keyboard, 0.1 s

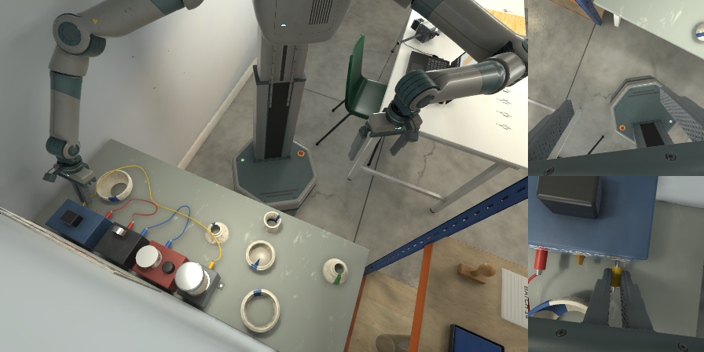R -646 980 433, -13 95 -29, -91 0 42, 14. L 366 698 482, 0 100 0, -99 0 -15, 128. Base. Camera 1034, 3 87 49, 100 -4 0

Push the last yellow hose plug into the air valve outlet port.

R> a1 s3 x13
